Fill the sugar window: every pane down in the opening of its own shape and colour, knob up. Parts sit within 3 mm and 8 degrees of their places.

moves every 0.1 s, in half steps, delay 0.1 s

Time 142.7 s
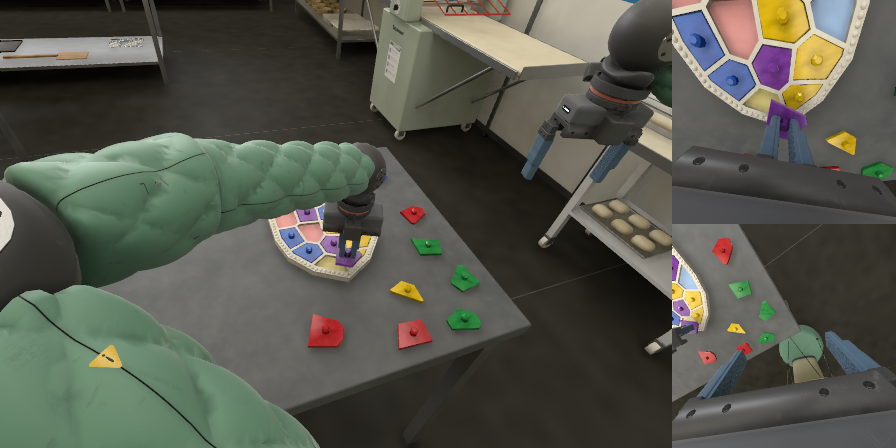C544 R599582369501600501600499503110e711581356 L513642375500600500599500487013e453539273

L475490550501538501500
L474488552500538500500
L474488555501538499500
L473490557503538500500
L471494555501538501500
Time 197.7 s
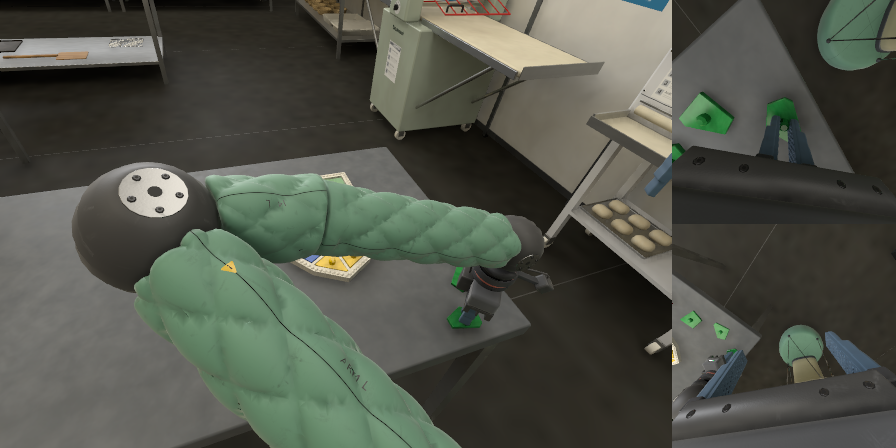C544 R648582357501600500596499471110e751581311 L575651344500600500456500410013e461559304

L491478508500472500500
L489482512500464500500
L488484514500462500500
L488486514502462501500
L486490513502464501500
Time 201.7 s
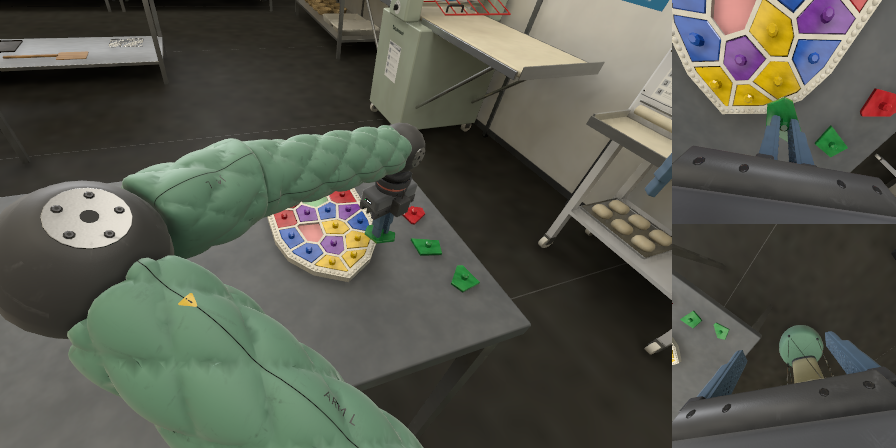C544 R648582357501600500596499471110e751581311 L531639389500600500577500564013e456555292

L451496553502464501500
L445496558502464501500
L441496563502466501500
L435496569502470501500
L430498573502474501500
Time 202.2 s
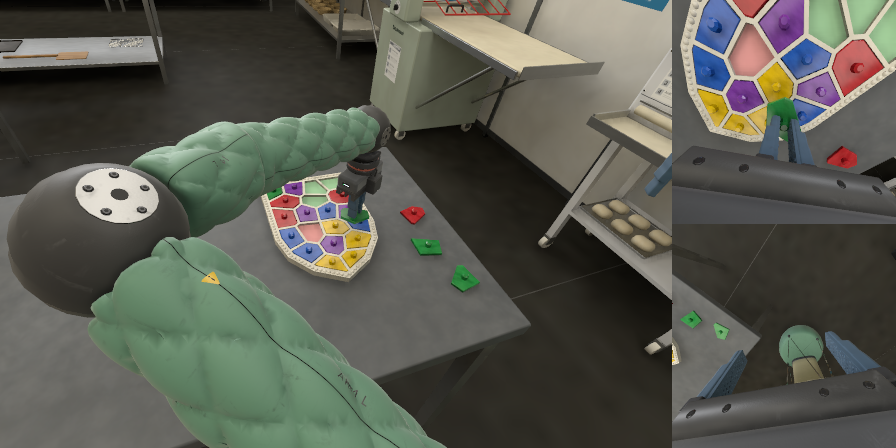C544 R648582357501600500596499471110e751581311 L516639406500600500554500584013e459553296

L429500574500480500500
L430504573500486500500
L440510564502492501500
L447514555
L462518538
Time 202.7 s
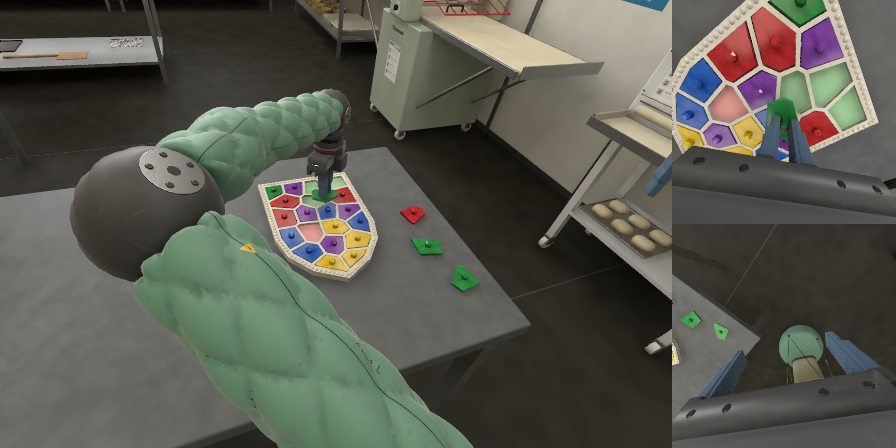C544 R648582358501600500596499471110e751581310 L499643424500600500544500590013e464556305

L475522523502500501500
L486522508
L494520499
L500510496
hold
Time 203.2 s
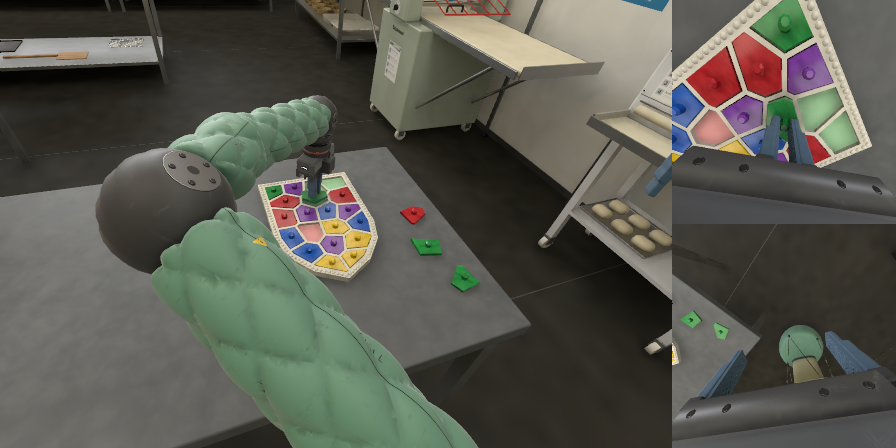C544 R648582357501600500596499471110e752581310 L495648428500600500543500590013e464558308

hold
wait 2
L500500496
L500502496
L500504496
L499502497
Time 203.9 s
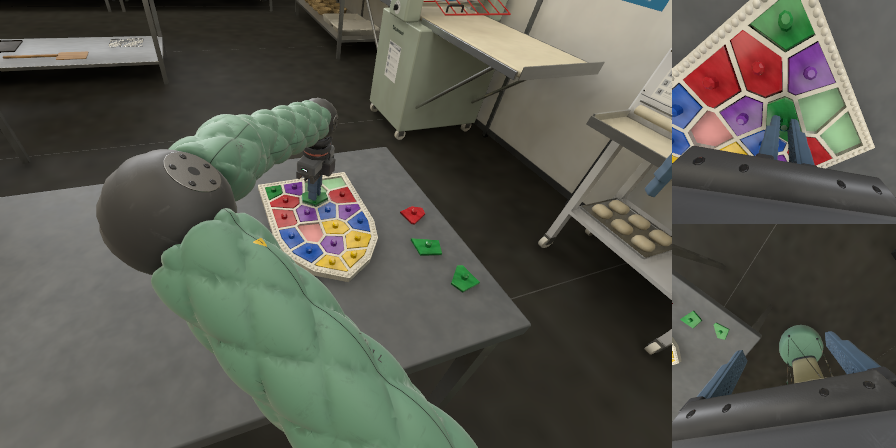C544 R648582357501600500596499471110e752581310 L496649427500600500544500590013e464559308

L501502498
L502500497
L500502496
L500502496
L502502497
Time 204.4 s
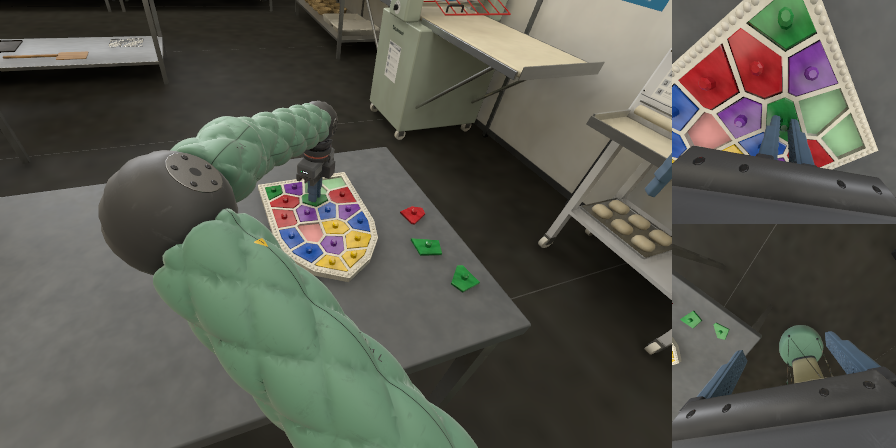C544 R648582357501600500596499471110e752581310 L496651427500600500544500590013e464559309

L502500497
L502496497
L502496497
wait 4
L502496497500500500515
L502496497500500500507
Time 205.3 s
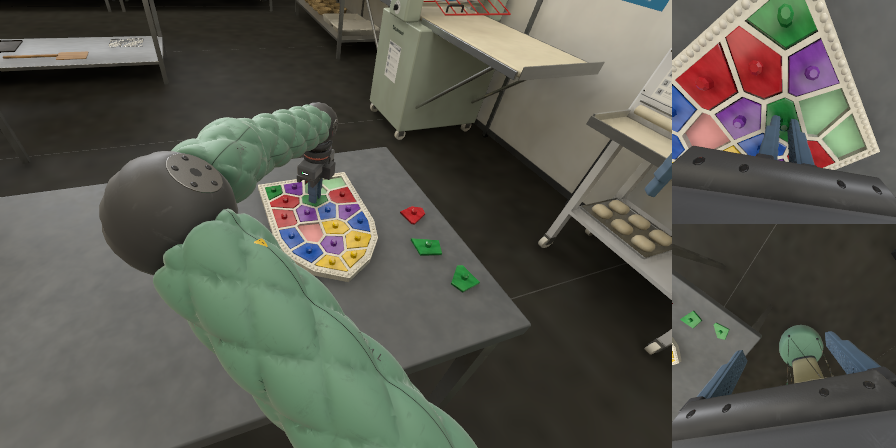C544 R648582357501600500596499471110e752581310 L496652427500600500544500590013e464559309

L501496498
L501494498
hold
hold
hold
hold
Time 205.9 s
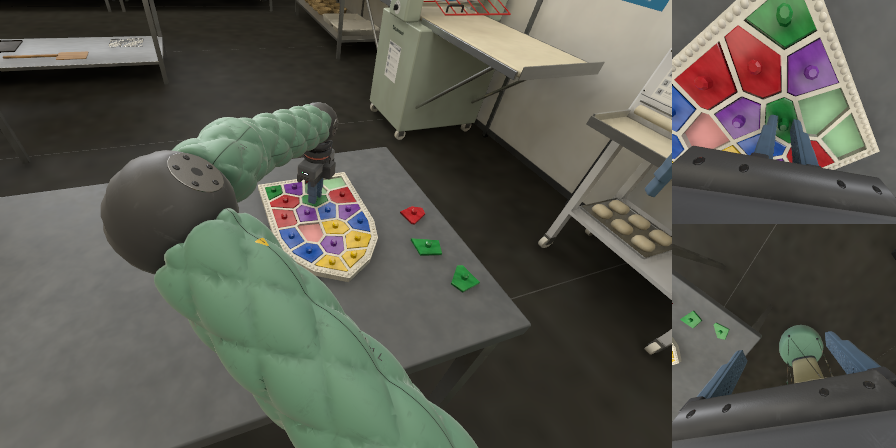C544 R648582357501600500596499471110e752581310 L496652428500600500544500590020e464559309

hold
L500496496
hold
hold
L499494497
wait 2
L500484496
L503470495500500500512
L521456484500502500500
L543452470500504500500
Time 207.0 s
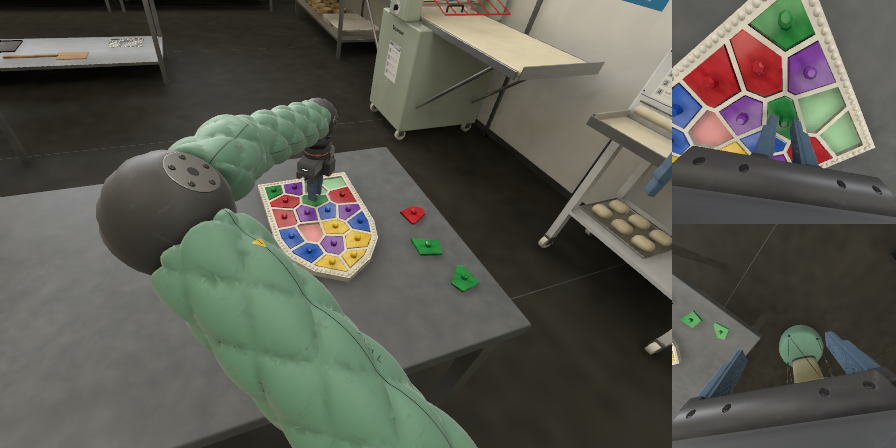C544 R648582357501600500596499471110e752581310 L497647427500600500544500590024e464558308

L566456455500506500500
L579470444500508500500
L588480440500510500500
L590484437500510500500
L590488437500510500500
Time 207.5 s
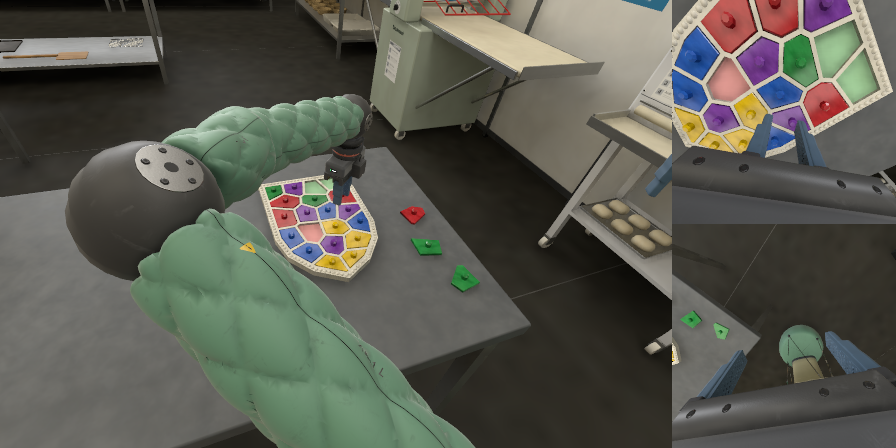C544 R648582357501600500596499471110e752581310 L517640413500600501551500586032e463552302

L588490436498510499500
L586492436498510499500
L586496436500510500500
L587498437500512500500
L588498440498510499500
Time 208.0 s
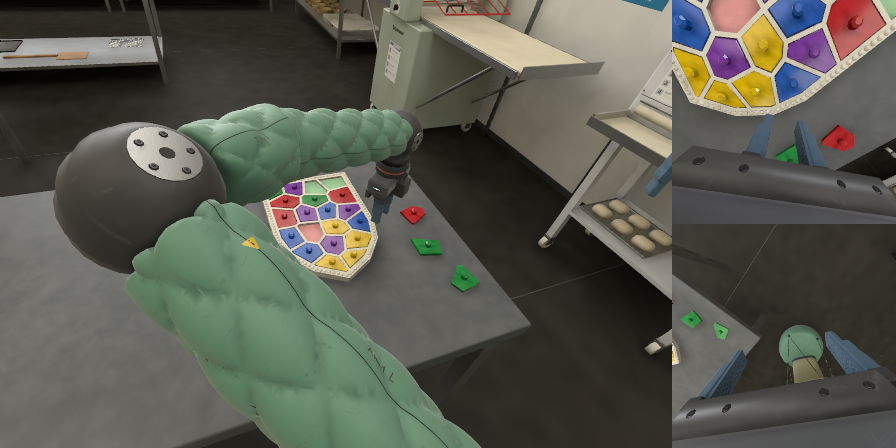C544 R648582357501600500596499471110e751581311 L539640398499600501559500581032e466546301

L585498441498510499500
L586500439500510500500
L587506437501510498500
L587510437499510497500
L586516439498510499500
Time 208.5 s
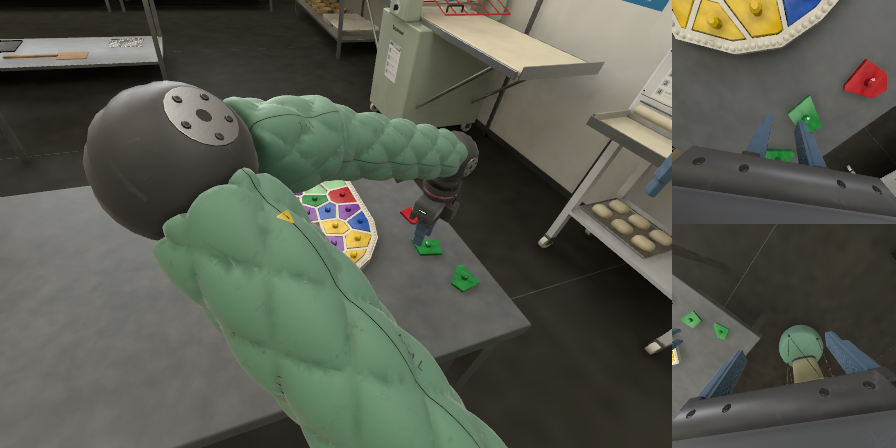C544 R648582357501600500596499471110e751581311 L562641382500600501566500576032e473540304

L585520441500510500500
L580522445500510500500
L569522452501508498500
L548528465
L526532478498502499500
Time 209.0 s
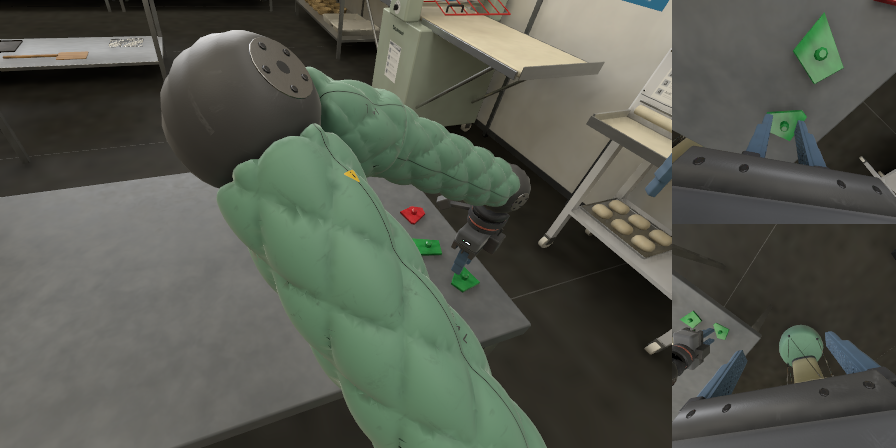C544 R648582357501600500596499471110e751581311 L580648370499600501571500571032e484533311

L510528490498502499500
L504522498
L501512498
hold
hold
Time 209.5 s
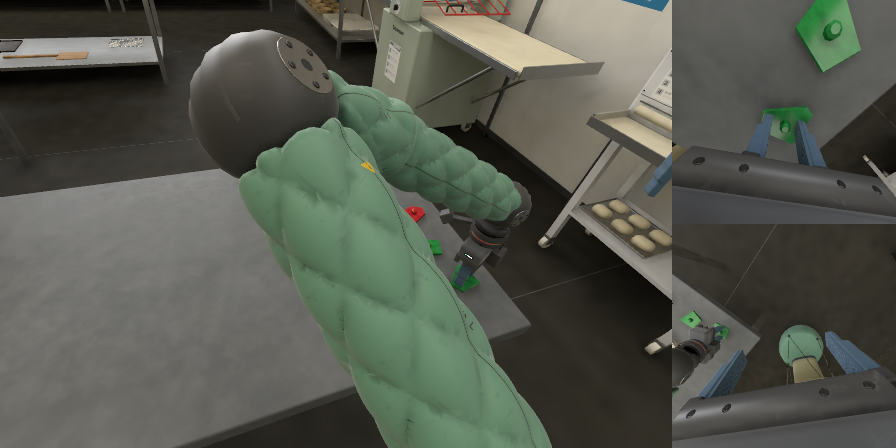C544 R648582357501600500596499471110e751581311 L581654369500600500572500570032e486535314

hold
L503496499
L503496499500500500477
L503496499
hold
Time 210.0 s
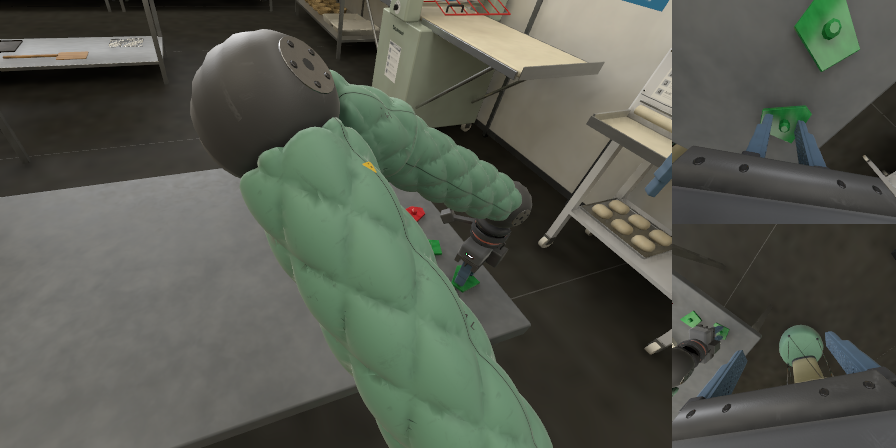C544 R648582357501600500596499471110e751581311 L582654369500600500572500570031e487535315

hold
hold
hold
L501496498500500500495
L501496498500500500504
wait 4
L502492497
L502488497
L501482498
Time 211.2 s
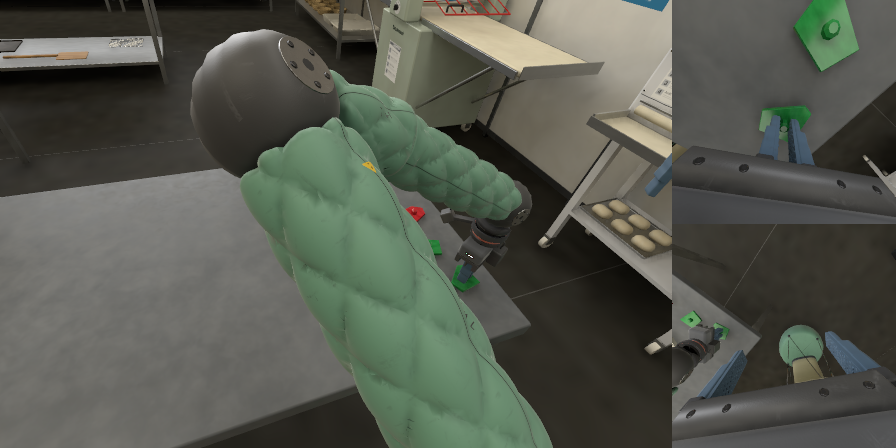C544 R648582357501600500596499471110e751581311 L582653369500600500572500570013e487534314

L498476499502502501500
L490472506502512501500
L479470513500522500500
L469472521500530500500
L465478524500534500500
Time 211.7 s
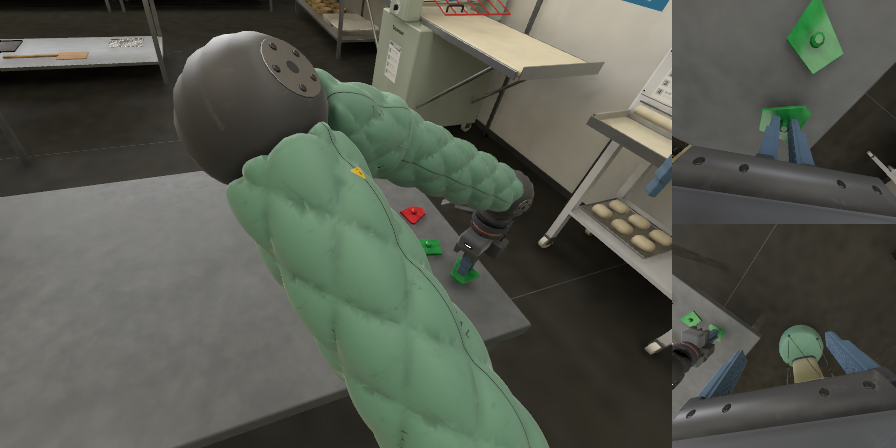C544 R648582357501600500596499471110e751581311 L579647372500600500579500562013e481536311

L463480527500538500500
L465482528500538500500
L465484528500538500500
L465486528501538503500
L464488530501538503500
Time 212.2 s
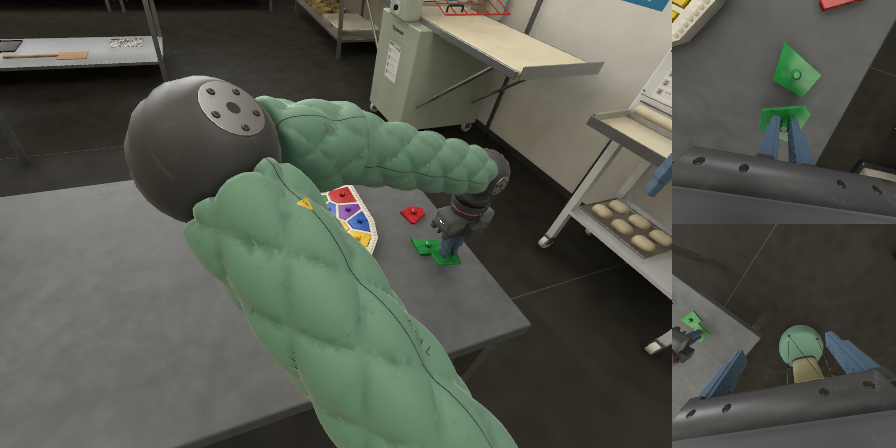C544 R648582357501600500596499471110e751581311 L569643380501600500595499532013e473544308

L461488531500538500500
L460488530500538500500
L461488531502536501500
L460490532502538501500
L460490532500538500500
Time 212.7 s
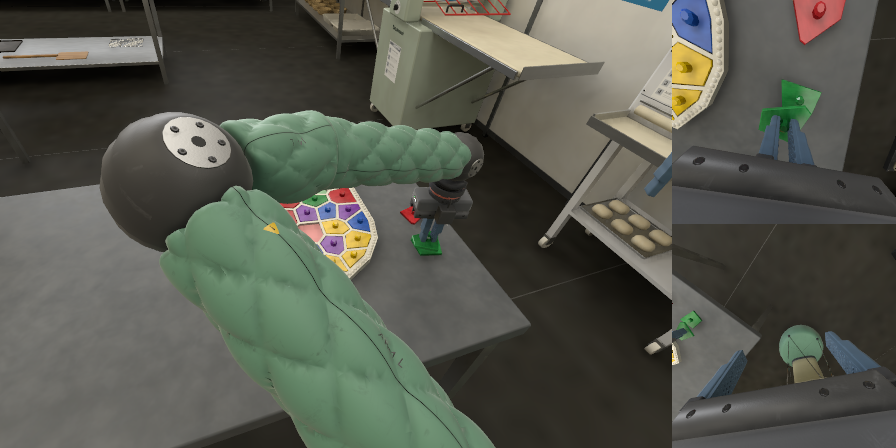C544 R648582357501600500596499471110e751581311 L559641388500600500600500498013e467551307

L460492532500538500500
L457492535502538501500
L455492538502538501500
L453492537500538500500
L453490537500536500500
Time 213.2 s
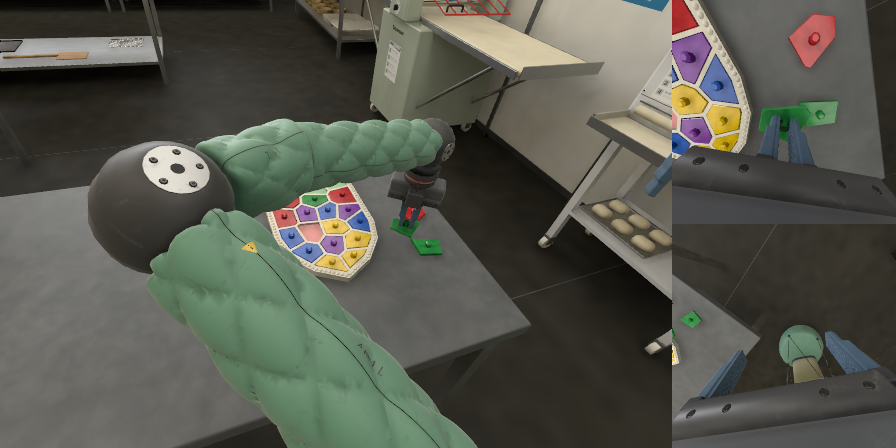C544 R648582357501600500596499471110e751581311 L547640398501600500593499464013e464557306

L452492539502538501500
L451492541502536501500
L447492543501538503500e503520518
L442492545500538500500
L442496545500536500500
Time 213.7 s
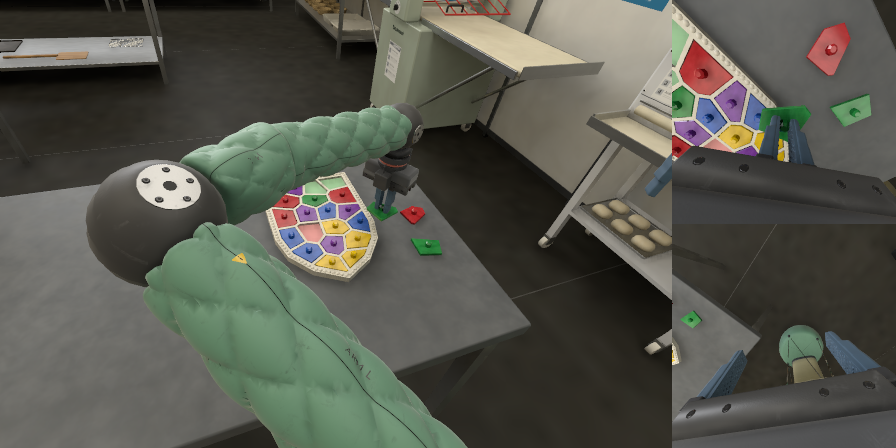C544 R648582357501600500596499471110e751581311 L534639410500600500576500435013e461562307

L437496549502536501500
L436496551502536501500
L432496553502534501500
L426498556502534501500
L421502561502530501500
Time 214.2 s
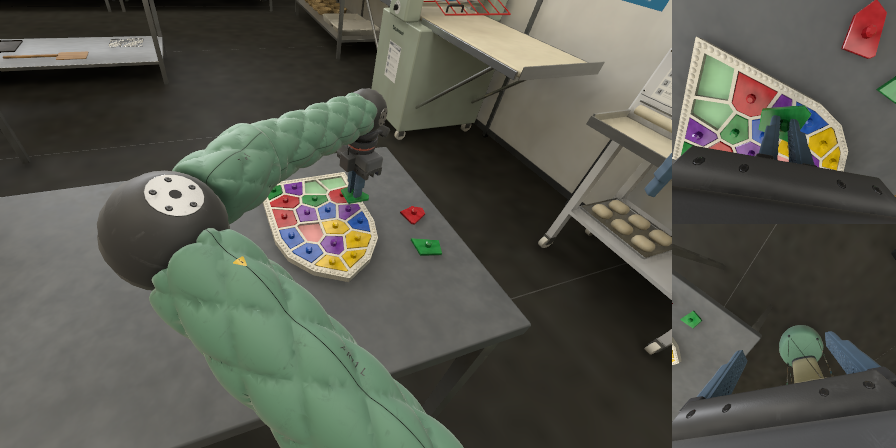C544 R648582357501600500596499471110e751581310 L516639424501600500551499414013e462566310

L424506560502526501500
L426508556502520501500
L435512548501514503500
L455516534
L472522521502502501500
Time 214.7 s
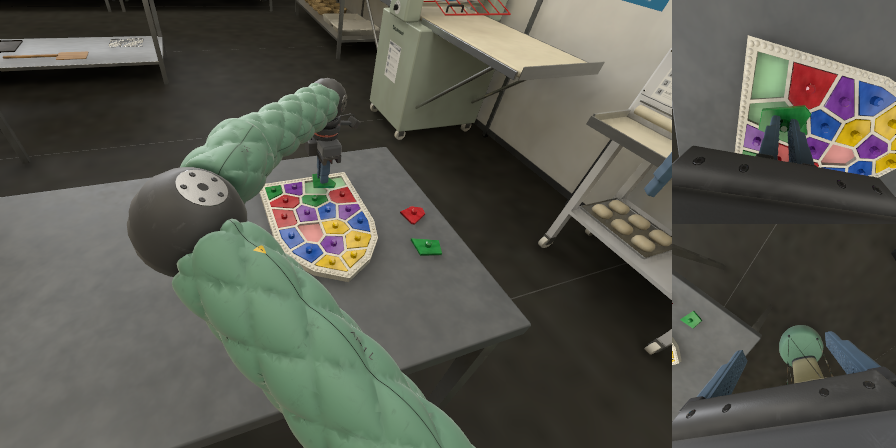C544 R648582357501600500596499471110e752581310 L497643439500600499534499406013e466568317

L487524506
L496522500
L501510498
hold
hold
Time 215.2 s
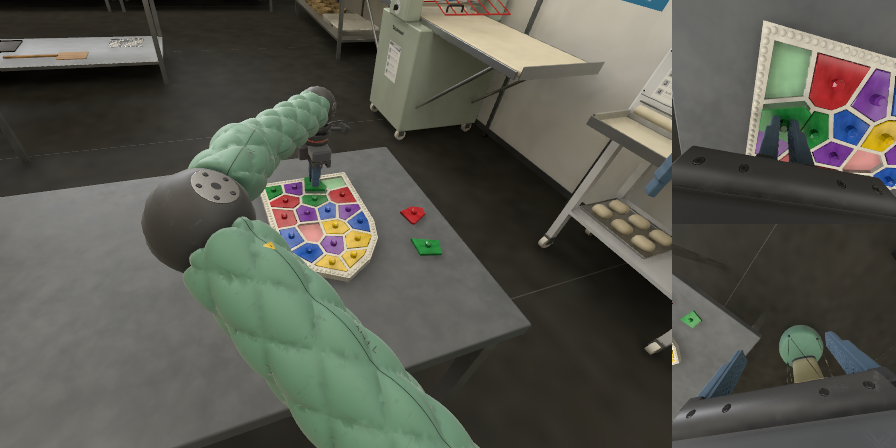C544 R648582357501600500596499471110e752581310 L495648441500600500533500406013e467570318

hold
L502496497
L504500498
L505502499
L504502498
L502500497
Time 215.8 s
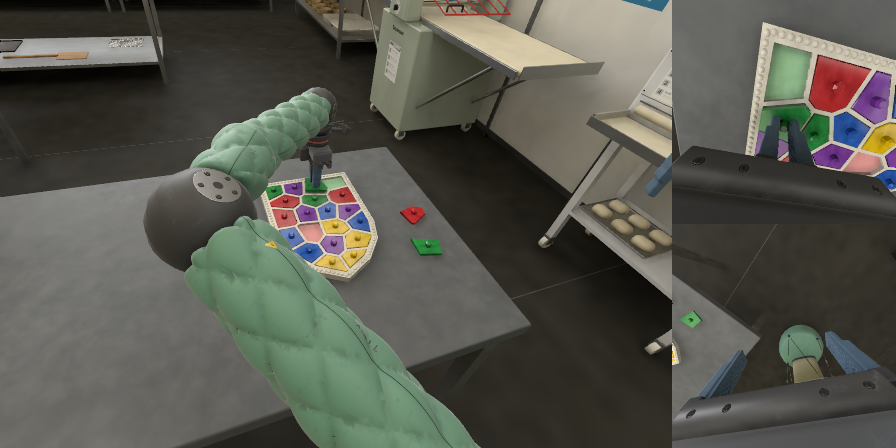C544 R648582357501600500596499471110e752581310 L496649441500600500534500406013e467570318

L501500494
L502502497
L502502497
L501500498
L502500497
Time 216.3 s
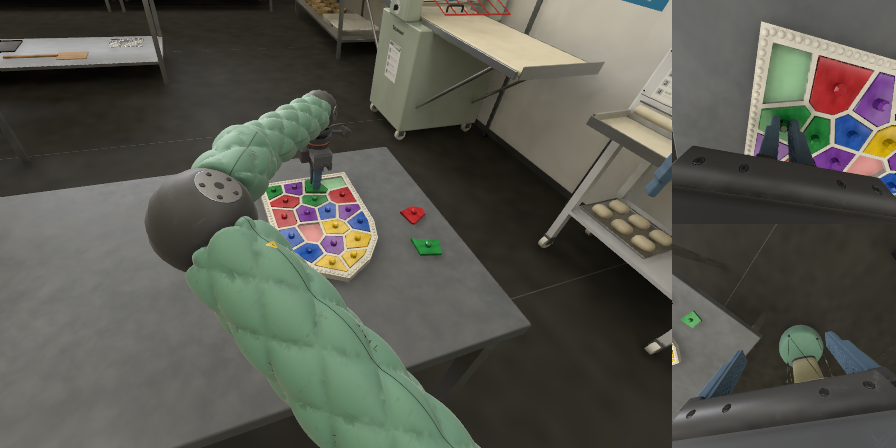C544 R648582357501600500596499471110e752581310 L496651441500600500534500406013e467570318

L502500497
L502500497500502500500
hold
L502498497
hold
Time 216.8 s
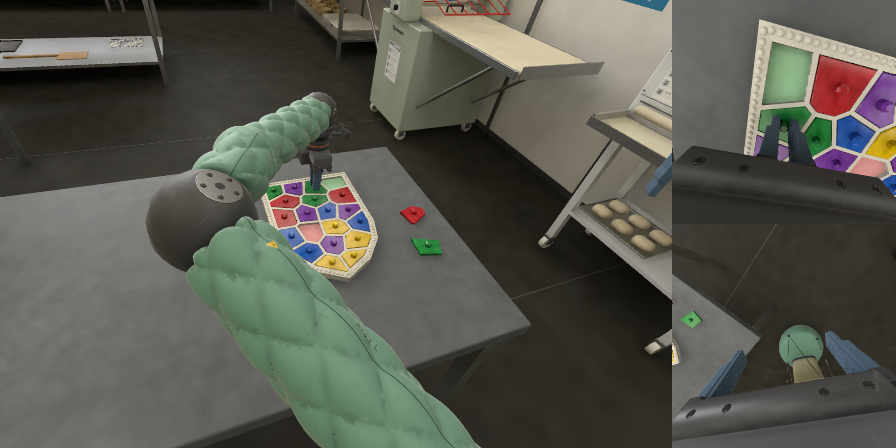C544 R648582357501600500596499471110e752581310 L496652441500600500533500406013e467571319

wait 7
L504496498500500500515
L504496498500500500507
hold
hold
hold
hold
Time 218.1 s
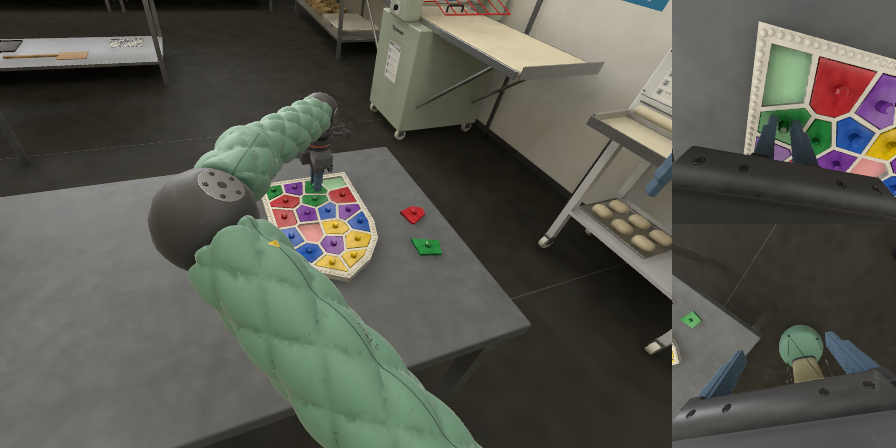C544 R648582357501600500596499471110e752581310 L496652441500600500533500406020e467571319

hold
hold
L500480496
L504464493500498500512
L523450481500496500500
L546448464500492500500
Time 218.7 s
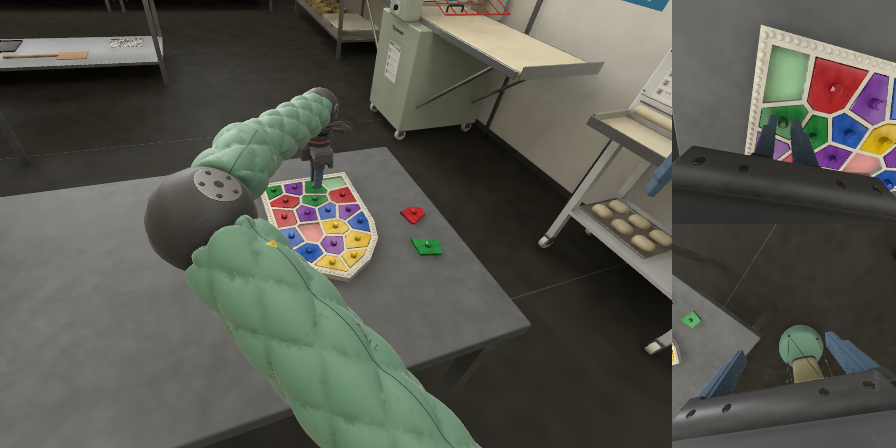C544 R648582358501600500596499471110e752581310 L498647440500600500534500406028e467569317

L567456449500488500500
L585468438500486500500
L591480435500486500500
L592486438500486500500
L593492436498484499500
